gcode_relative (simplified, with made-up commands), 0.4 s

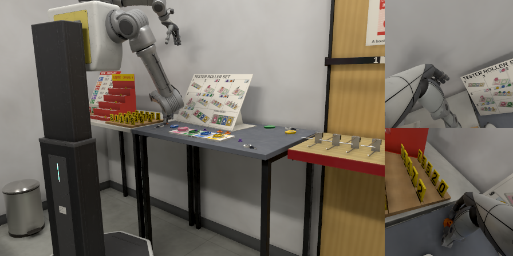R 592 -15 853, -5 11 -99, 91 41 0, 11, tips 17 32 122, 18 70 123, 7 47 76, -11 44 68. L 674 -40 1348, 0 0 -100, -100 0 0, 104, tips 9 10 133, 25 -112 135, 7 -113 135, -11 -113 131. Base. Camera -953 -1141 1196, 84 51 -19, 51 -86 -3

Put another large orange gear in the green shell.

T1 G91 G1 X-0.1 Y-0.2 Z18.2 A0.0 B0.0 C0.0 S0.0
T1 M100 (thumb) -1.0 -5.9 2.0
T1 M100 (index) -1.5 4.9 3.0
T1 M100 (middle) 0.0 0.0 -4.2
T1 M100 (ring) 0.0 1.0 -4.0
